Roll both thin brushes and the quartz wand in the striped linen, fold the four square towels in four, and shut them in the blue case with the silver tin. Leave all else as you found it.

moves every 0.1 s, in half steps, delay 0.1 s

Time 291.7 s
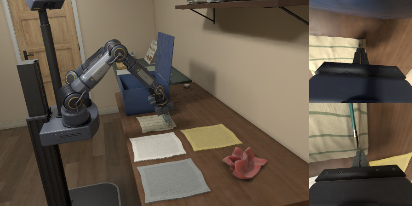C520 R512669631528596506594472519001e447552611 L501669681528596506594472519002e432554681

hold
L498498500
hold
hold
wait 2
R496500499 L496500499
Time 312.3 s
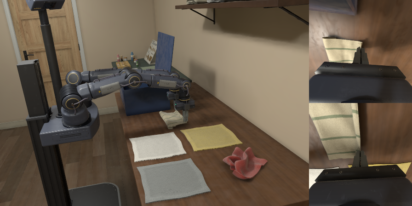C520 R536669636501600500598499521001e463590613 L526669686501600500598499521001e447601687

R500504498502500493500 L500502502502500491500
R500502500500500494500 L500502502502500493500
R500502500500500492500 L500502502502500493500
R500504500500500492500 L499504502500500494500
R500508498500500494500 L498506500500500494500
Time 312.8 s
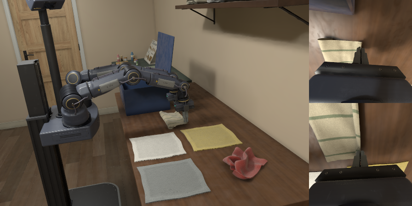C520 R537671637508600501598492521001e462585613 L527671687508600502598492521001e447593687

R496514499501500496500 L494514500501500496500
R493516498 L489516499
R489514499 L485514500
R487508497 L485508500
R489504499 L487504499
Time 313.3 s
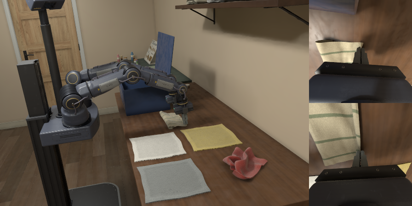C520 R536675636510599502597490521001e462583613 L526675687510599502597490521001e446588687

R491502498
hold
hold
hold
R500496500500500500515 L498496500500500500515
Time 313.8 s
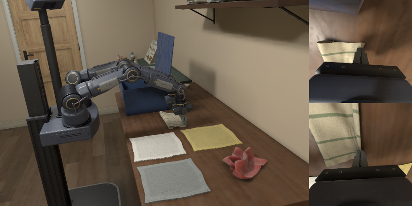C520 R535675636510599502597490521001e461582612 L525675686510599502597490521001e446587687

R500494500500500500516 L500494500500500500517
R500494500 L500494502
R502494500500500498516 L500494502502500500521
R502492501 L500494500
R500492502 L500494498500500500500
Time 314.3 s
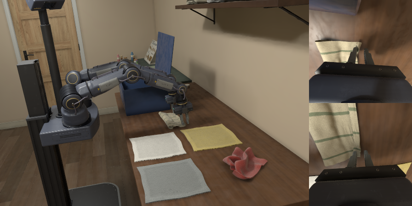C520 R536674636511599502597489521021e461582612 L525674687510599503597490521022e446588687

R500494502 L500492500
R500494500 L500492502
hold
hold
R498498500
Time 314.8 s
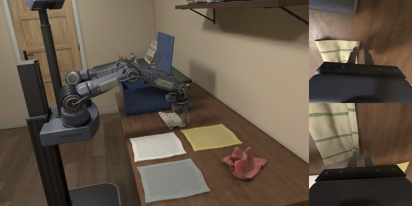C520 R536673636511599502597489521021e461582613 L526673687510599503597490521022e446588687

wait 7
R496490499500500500505 L496490499500500500504
R496480499500500500507 L494480500500500500506
R493470498500500502500 L492468500
R488464495500502502514 L488462501498500500513
R475458492499502504500 L475458498499500504500
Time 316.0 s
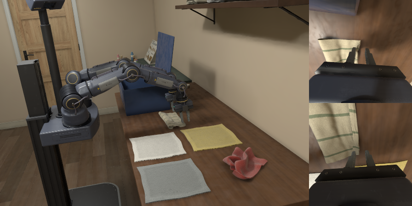C520 R536670636510599502597490521028e461580612 L526670687510599503597490521028e445585687

R464456489498500509515e485460500 L460456498498500507514
R452462483497500511500 L448464497496500509500
R444472483497500511512 L439474497497500511512
R440484482498500509500 L436486493499500511500e478452512
R440492482500500506506 L438490493500500506506e480454509
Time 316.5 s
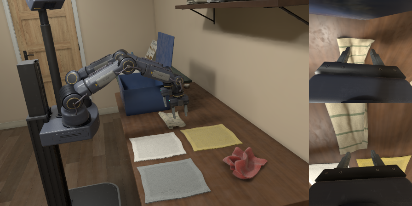C520 R526661633503600500598497520067e457568611 L515661686504600500598496521067e441570688

R447498485499500504500 L445496493
R456500489499500502503 L453500493
R467500492 L466502494
R476500494 L476502496
L485500498
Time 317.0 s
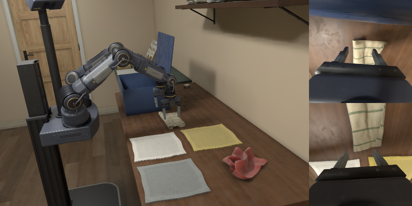C520 R514660630500600500598500520076e452558609 L503660685501600500598499521073e435559689

L494498500500500502506
R498500500
hold
hold
hold
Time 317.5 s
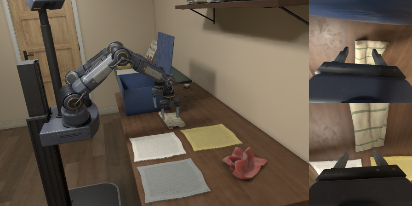C520 R513660629500600500598500520076e451557608 L501660684500600500598500521077e435559689

L498500500500500500497
hold
hold
hold
hold
